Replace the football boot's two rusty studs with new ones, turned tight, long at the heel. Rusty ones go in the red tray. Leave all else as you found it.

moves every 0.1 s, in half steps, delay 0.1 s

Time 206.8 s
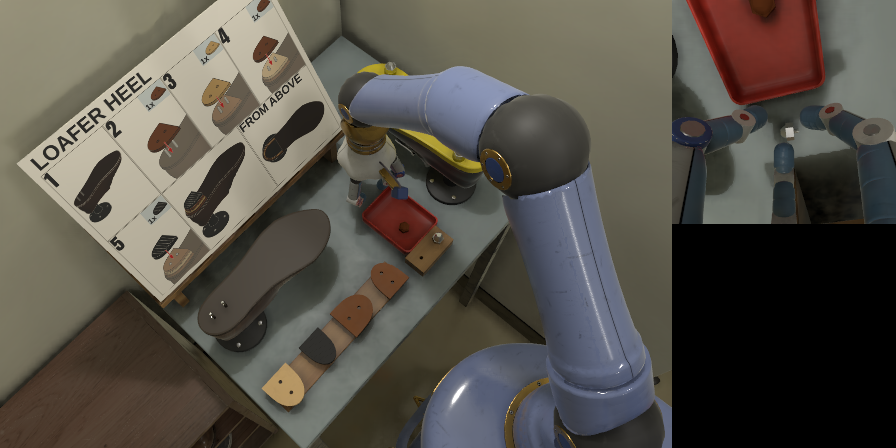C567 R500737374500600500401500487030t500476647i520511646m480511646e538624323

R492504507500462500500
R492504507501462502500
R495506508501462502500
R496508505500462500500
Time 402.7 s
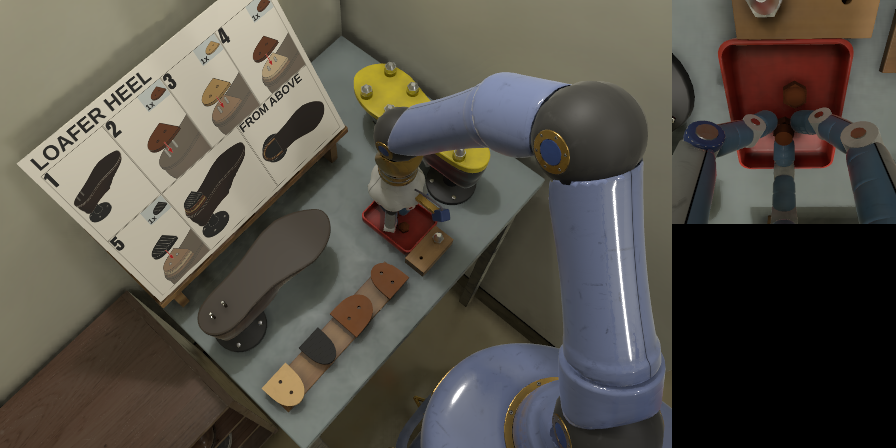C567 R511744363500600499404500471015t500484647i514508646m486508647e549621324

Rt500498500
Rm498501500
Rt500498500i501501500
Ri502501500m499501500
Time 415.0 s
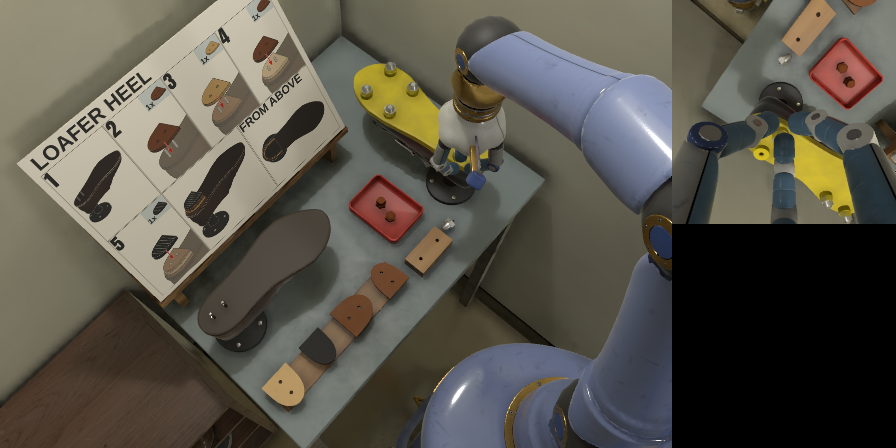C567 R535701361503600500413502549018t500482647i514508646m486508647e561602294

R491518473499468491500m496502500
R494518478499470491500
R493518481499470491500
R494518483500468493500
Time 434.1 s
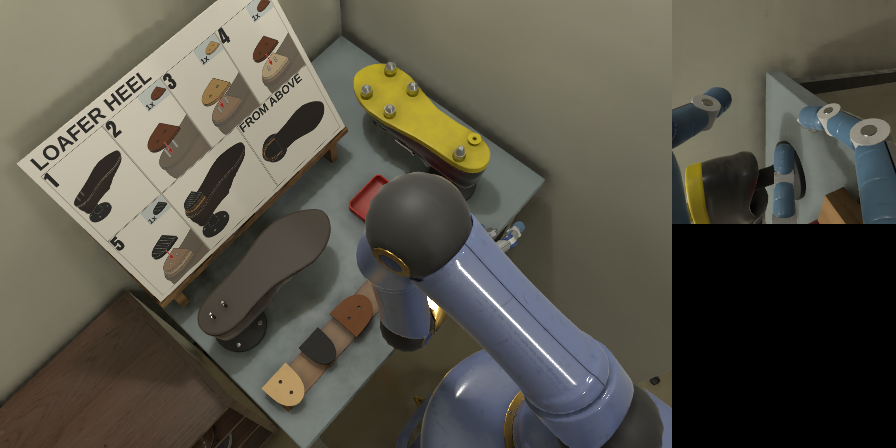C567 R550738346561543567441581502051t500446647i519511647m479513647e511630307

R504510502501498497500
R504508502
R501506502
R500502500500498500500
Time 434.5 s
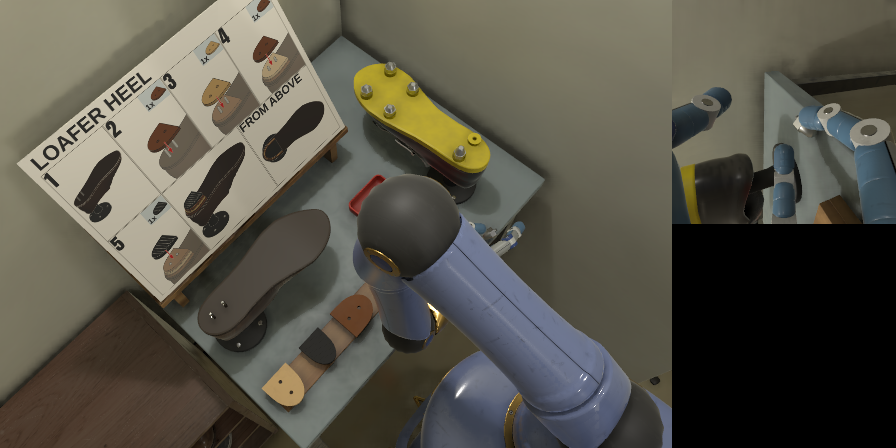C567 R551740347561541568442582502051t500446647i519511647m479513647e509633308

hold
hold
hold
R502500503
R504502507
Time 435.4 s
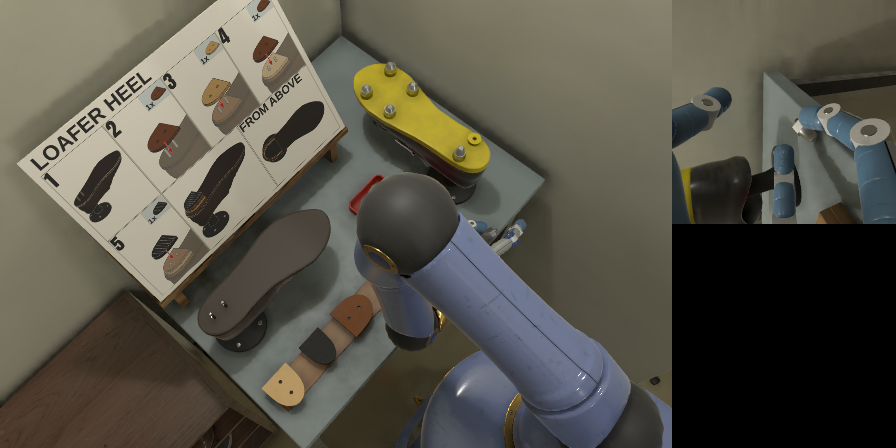C567 R552741349560541569442582501051t500446647i519511647m479513647e509634310

R504506507
R504508507
R501506506
R500504504
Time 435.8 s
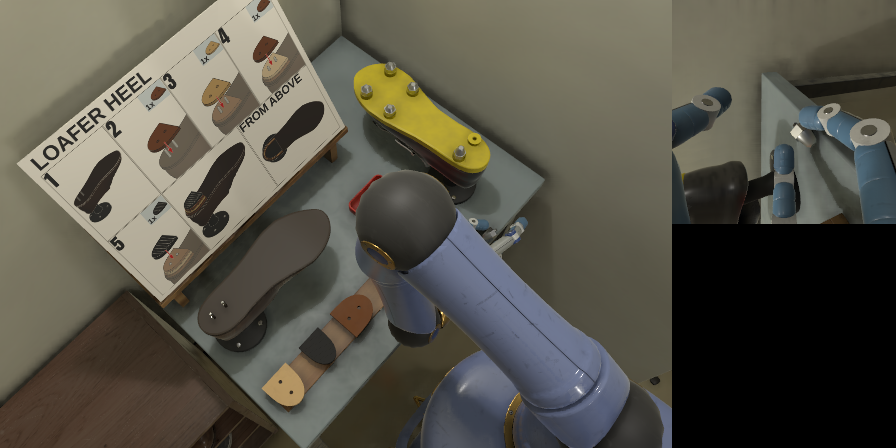C567 R553742350560541568442582501051t500446647i519511647m479513647e509636311

hold
hold
R500500500
R500502500
R499504503
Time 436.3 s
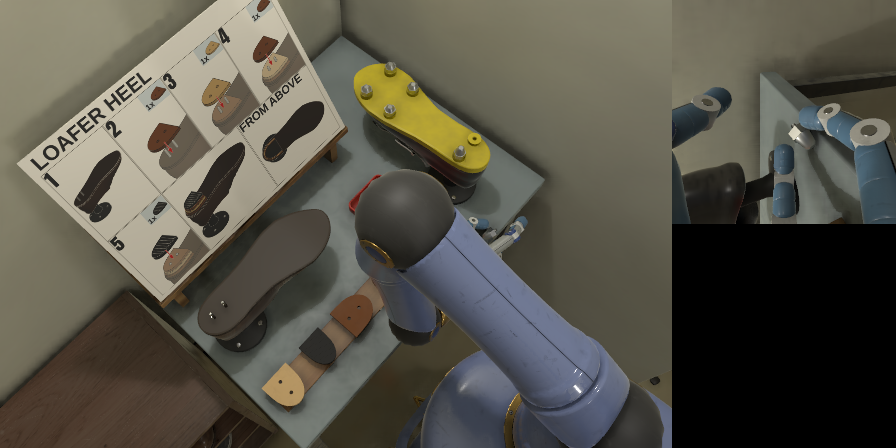C567 R553743351560541569442582501051t500446647i519511647m479513647e508636311

R499506503
R502506503
R502506503
hold
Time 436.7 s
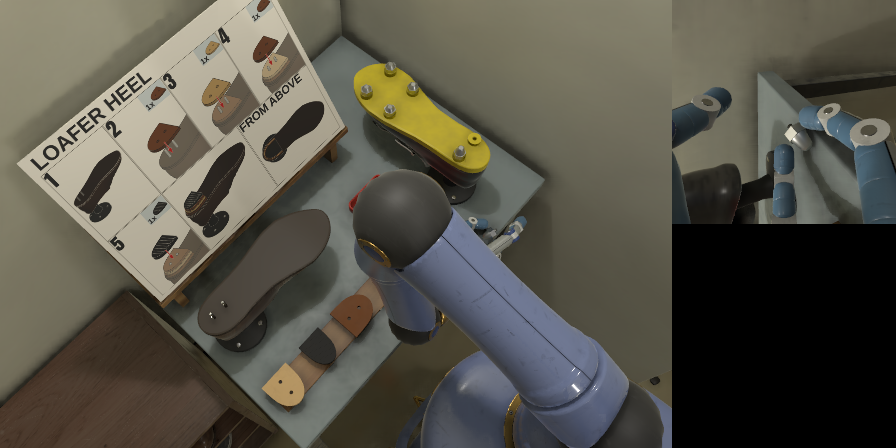C567 R553744351560541569442582501051t500446647i519511647m479513647e508637312

R499502503
R499502503
hold
hold
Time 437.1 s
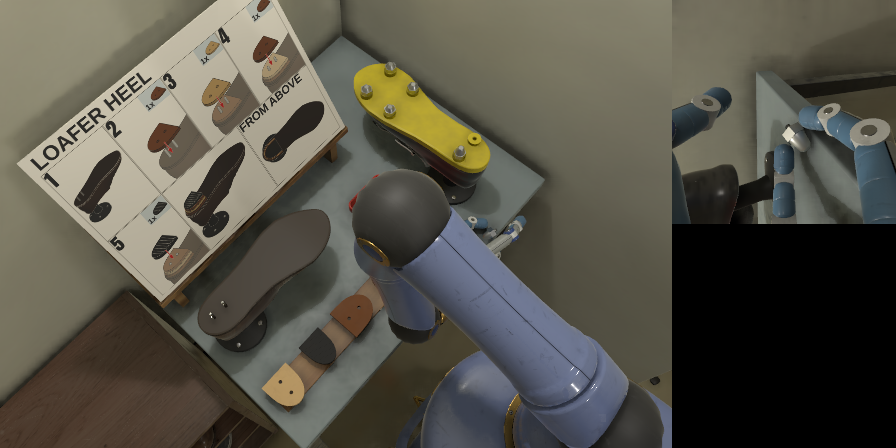C567 R553745352560541569442582501051t500446647i519511647m479513647e508638313

R500500500i497498500m503498500
hold
hold
Ri497498500m502498501
Ri497498500m503498501
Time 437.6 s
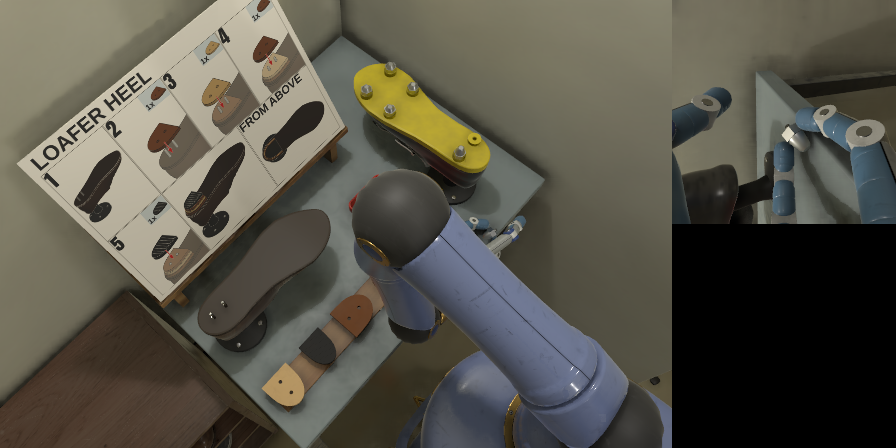C567 R553745352560541569442582501047t500446647i517509647m481511647e508638313

Ri497498500m503498500
Rm504498499
Rm504498499
Ri497499499m505498498
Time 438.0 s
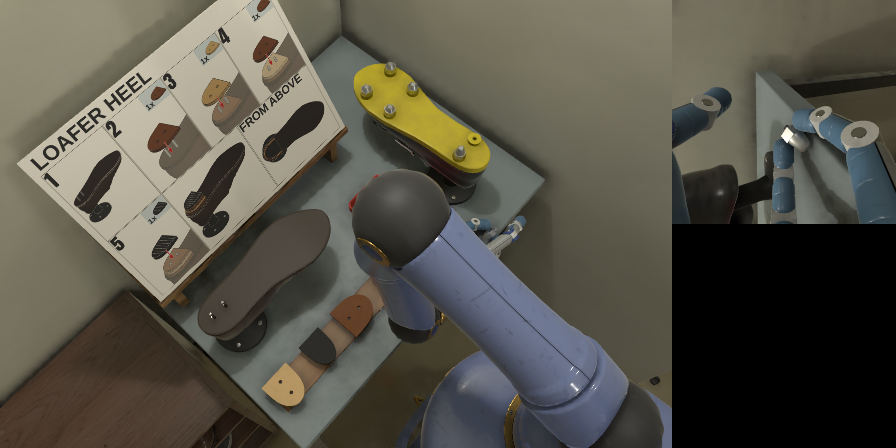C567 R553745352560541569442582501043t500446647i515508647m484509648e508638313

Ri496500498m506498498
Ri495500498m506498497
Ri494501498
Ri493501498m506498498
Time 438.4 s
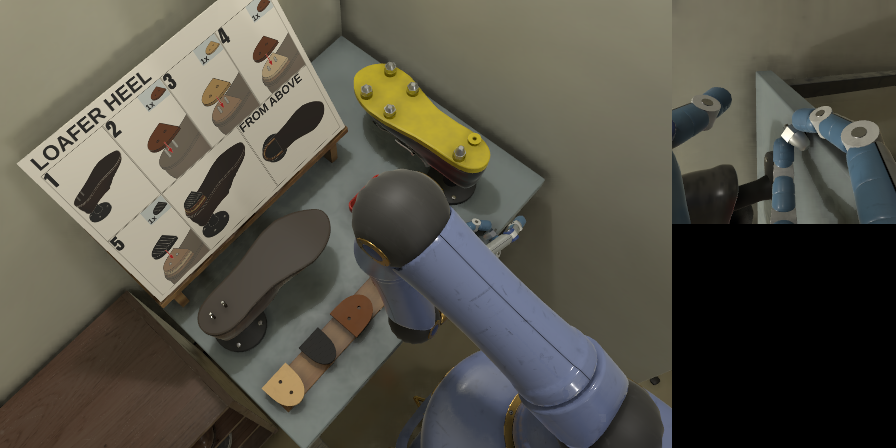C567 R553745352560541569442582501042t500446647i515508647m485508647e508638313

R502498499i492501498m506499498
R501494497
R499490498
R497488499
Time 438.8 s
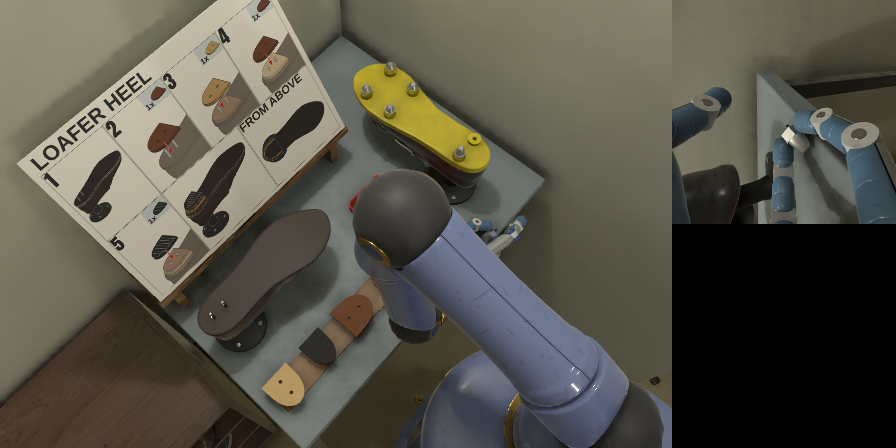C567 R553744351560541569442582501043t500446647i514509647m485508647e508637312

R492488502
R489486505
R485484507
R484484508
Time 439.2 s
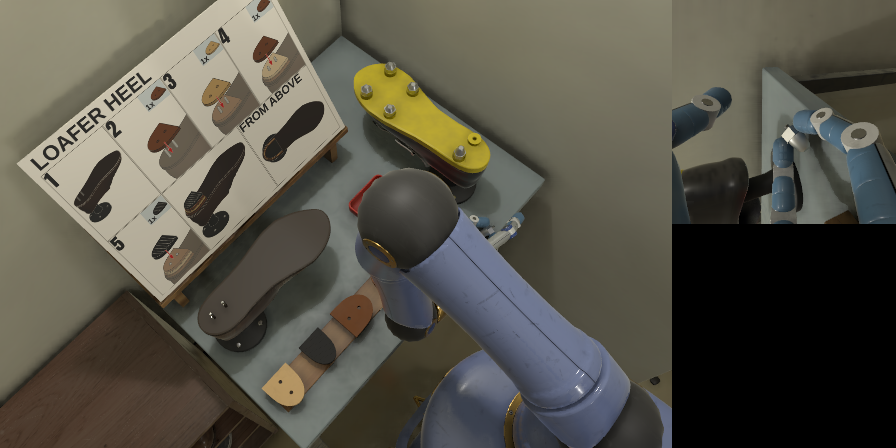C567 R551741352560541569442582501043t500446647i514509647m485508647e510634310

R484486508
R487490506
R492494502
hold
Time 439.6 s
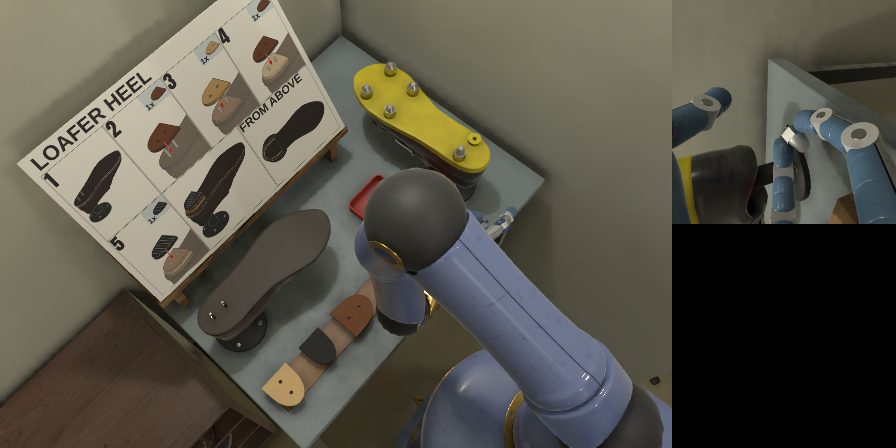C567 R548739353560541568442582501043t500446647i514509647m485508647e511632309

hold
hold
R496494500494504509500
R490488499488506519500
R488484500486506523500
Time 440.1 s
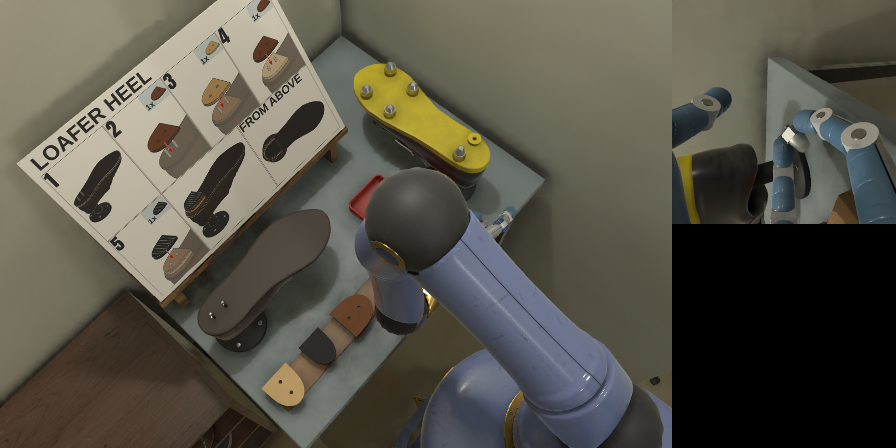C567 R547738353559546566439579500043t500446647i514509647m485508647e515627308

R488484500486506523500
R488482500486508523500
R491480501484508524500
R494480501482508525500
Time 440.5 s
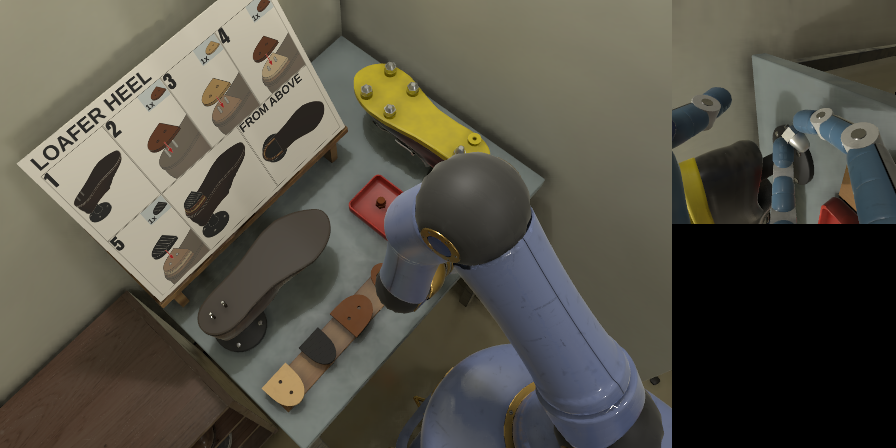C567 R545735353554561558427568496043t500446647i514509647m485508647e527616305

R496478500482508525500
R493476500483508527500
R492474498483508527500
R493472500483508527500
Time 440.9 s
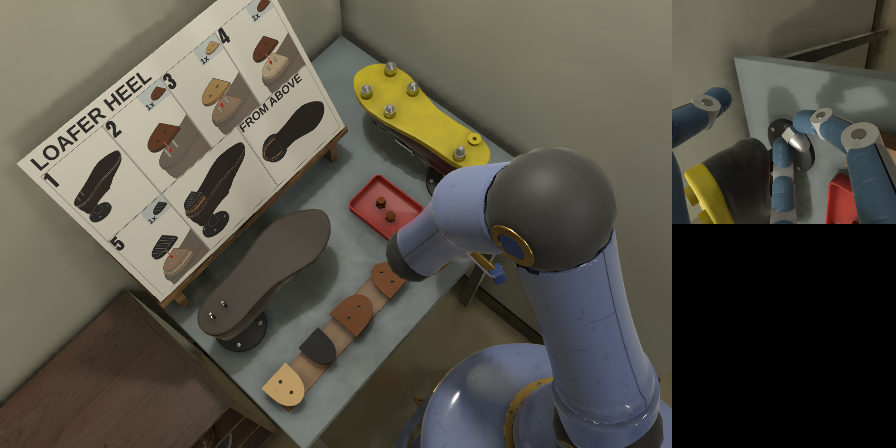C567 R543731353544577547415553493043t500446647i514509647m485508647e540608299

R494470501482508525500
R494470501482508525500
R493470500483508527500
R496470500483508527500
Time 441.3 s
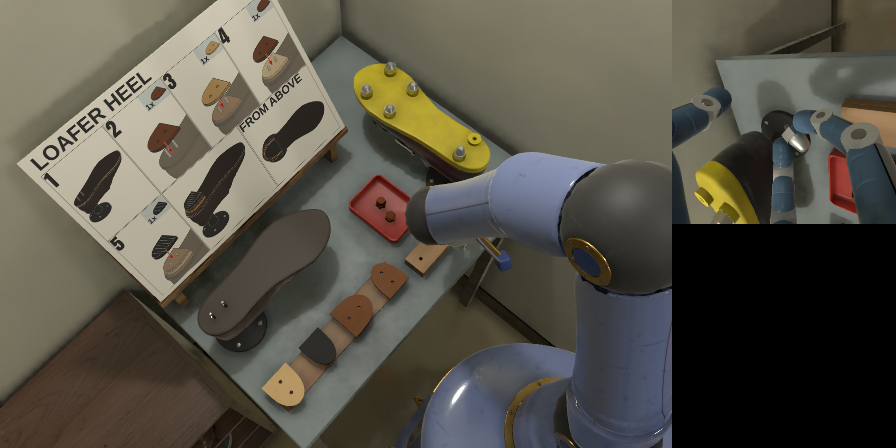C567 R541726352531589535407536493043t500446647i514509647m485508647e550603292

R497470499482508528500
R498470501481508526500
R499470503483508527500
R499470503486508527500
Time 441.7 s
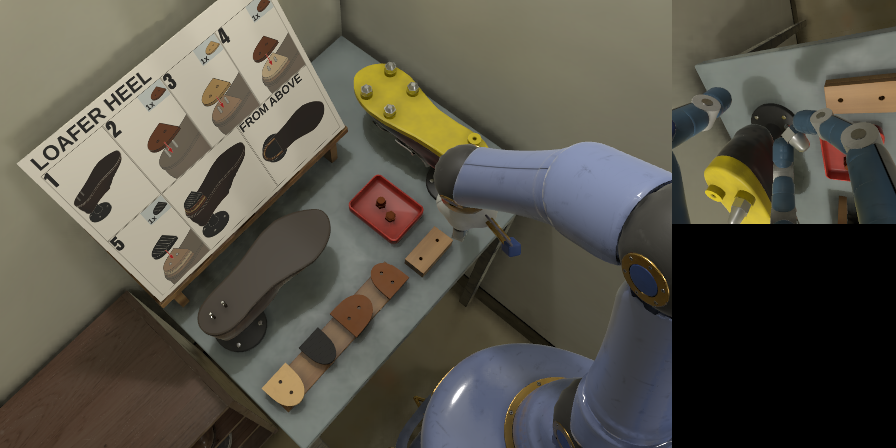C567 R540719352515596522401516495042t500446647i514509647m485508647e558600287

R499470503492508526500
R501466509498510527500
R503464512501510528500
R505464516502510527500
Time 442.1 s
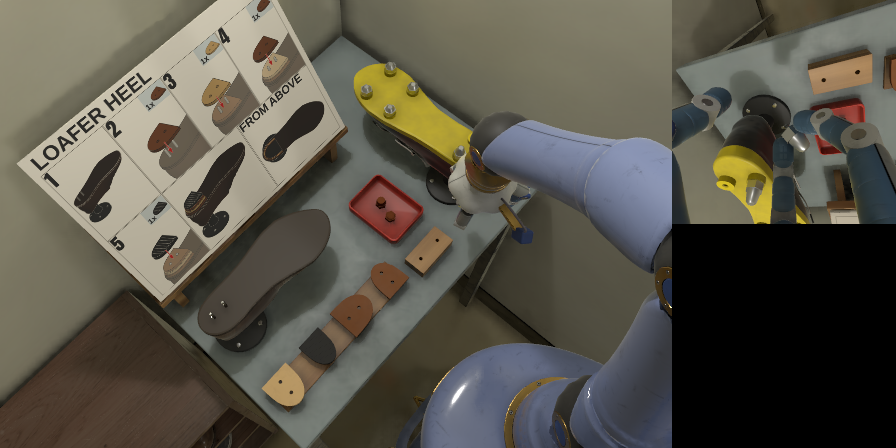C567 R540713353497598518400497502042t500446647i514509647m485508647e561599282

R506464517501510525500
R507468519501510525500
R509474523504510526500
R510482524504510526500
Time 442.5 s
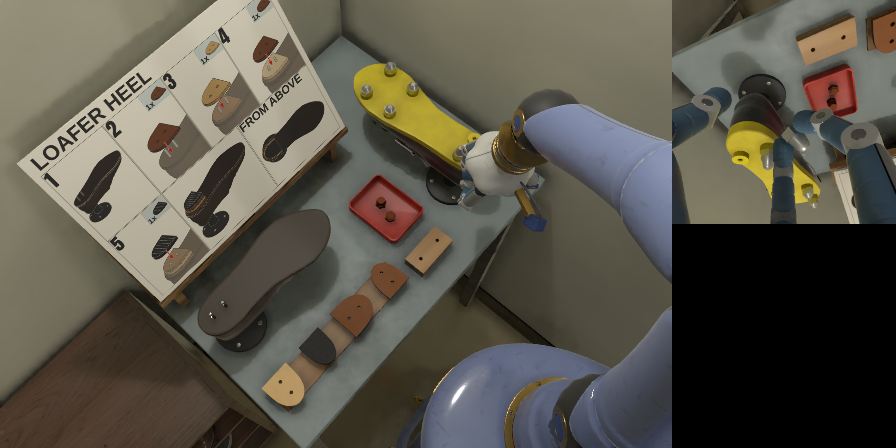C567 R541706357481596520403479509042t500446647i514509647m485508647e563598279

R510488524502510527500
R512496523502510527500
R513500525504510526500
R514502527504510526500
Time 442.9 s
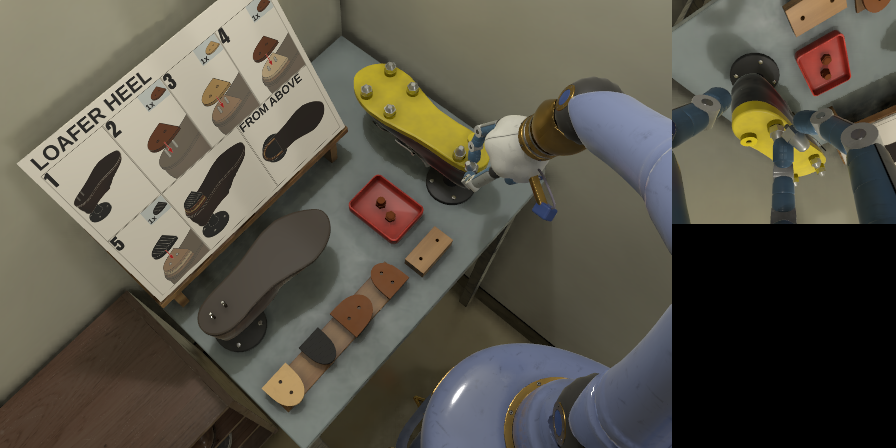C567 R542703362467591523408463514042t500446647i514509647m485508647e565599281

R514502531502510527500
R514502531502510527500
R513500529504510526500
R512502528505510527500
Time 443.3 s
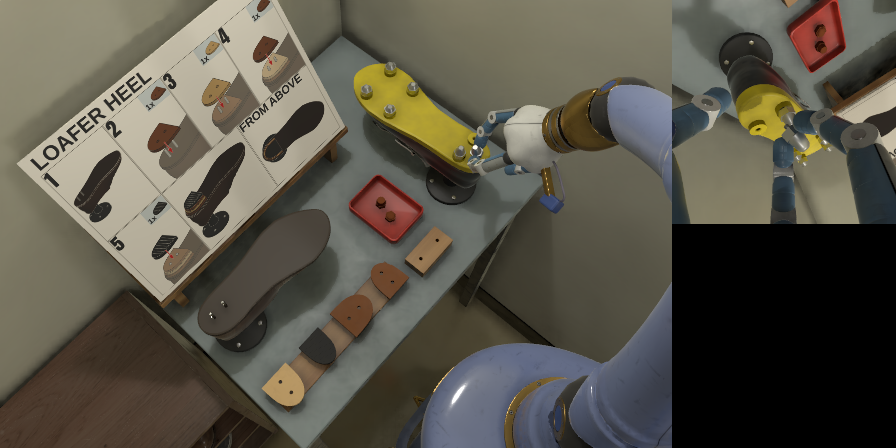C567 R545704369450582529420444520042t500446647i513509647m485508647e568600289

R513504525504510526500
R512504523504508521500
R510504520503508520500
R507508519502506515500
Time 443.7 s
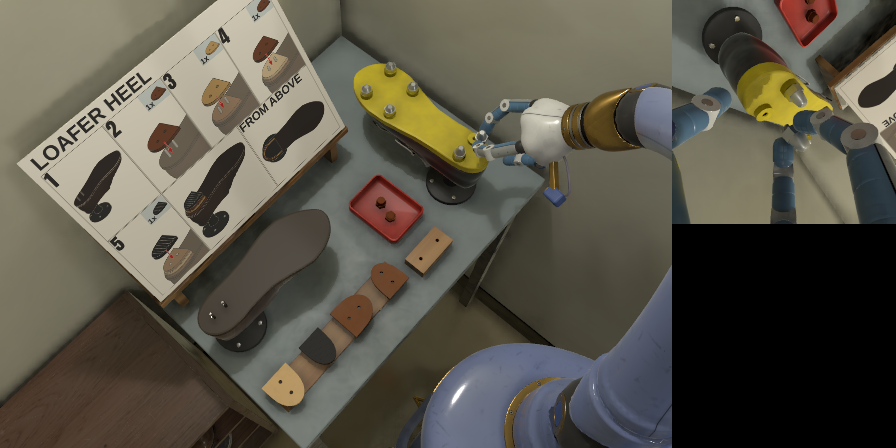C567 R547704374439572534431431523042t500446647i513509647m485508647e572603296

R504514518502504511500
R502516515501504509500
R500516512501504509500
R498514508501504506500
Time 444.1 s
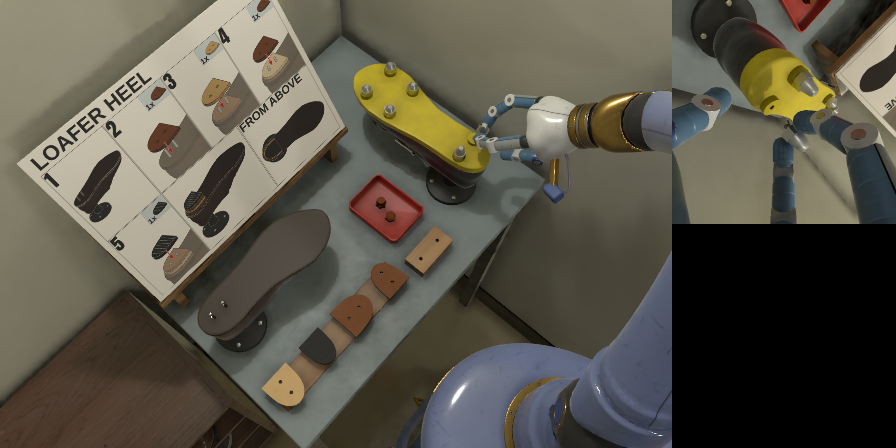C567 R548706377435567536437426525042t500446647i513509647m485508647e574605301

R496514505502502503500
R497512502
R497512502
R495512503
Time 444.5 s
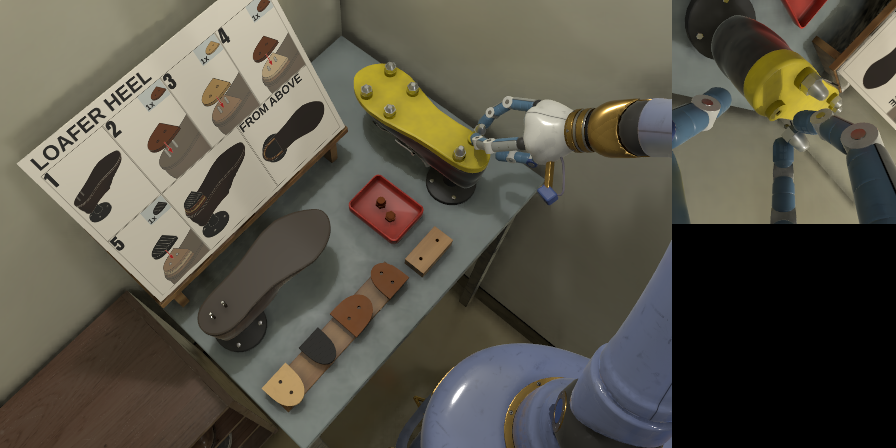C567 R547709379434564538440424525042t500446647i513509647m485508647e575607304

R492510502
hold
hold
R500500500
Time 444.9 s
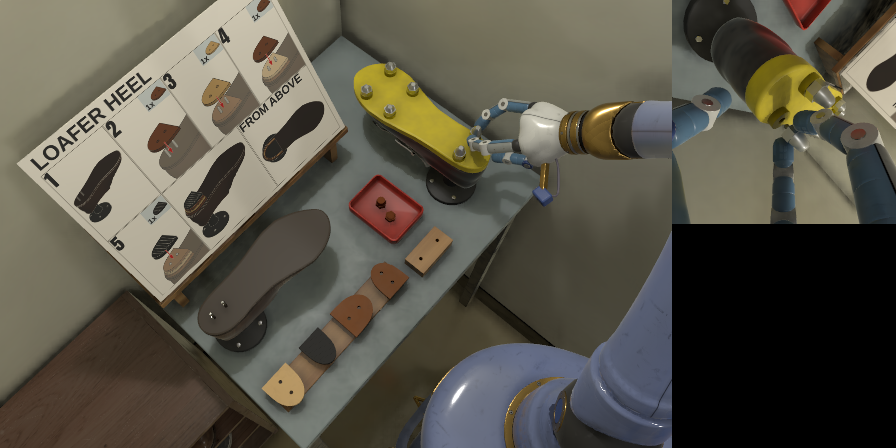C567 R546711379434565538440424525042t500446647i513509647m485508647e576607306

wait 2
R500500500
R502504499
R502506499
R500506500
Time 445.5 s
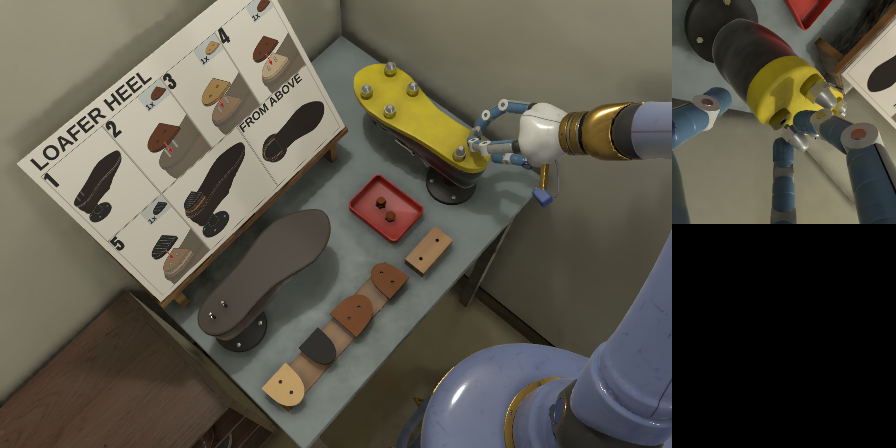C567 R546712379434565538440424525042t500446647i513509647m485508647e576608306

hold
R499502498
R499502498
R500504500
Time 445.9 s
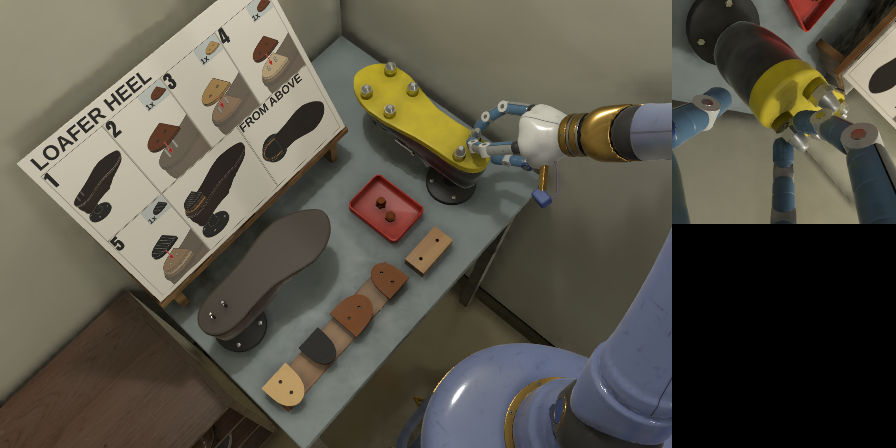C567 R546713379434565538440424525042t500446647i513509647m485508647e576608307

R500504500
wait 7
Ri503501500m497501500
hold
Rm498502500
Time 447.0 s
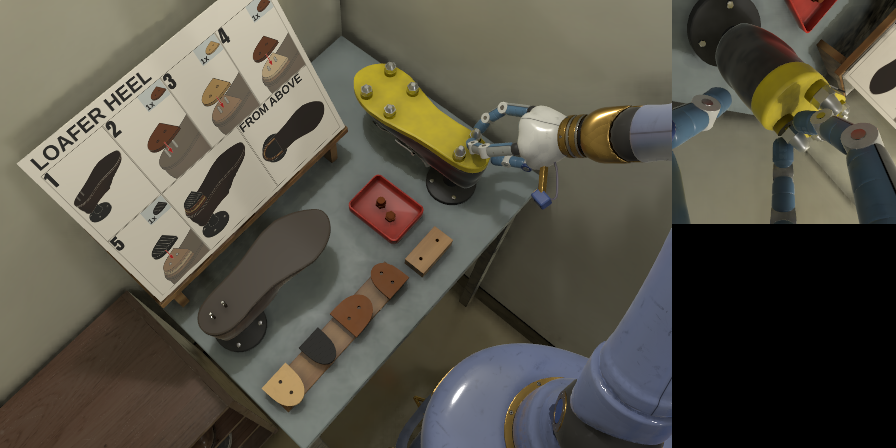C567 R546713379434565538440424525044t500446647i514510647m484508647e576608307

Ri502502500m498502500
Ri503501500m498502500
hold
Ri503500500m498502500
Rm498502500
